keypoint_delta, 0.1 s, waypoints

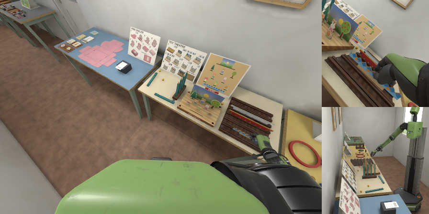R 631 757 185, 16 94 31, 29 -35 89, 0, tips 19 59 117, 21 71 127, 3 65 128, -9 33 67. Base. Camera 1658, 0 86 51, 100 0 0

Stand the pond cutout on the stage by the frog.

R501500500499502497501498505t498512492i500490498m500491496r500500500 B500500499
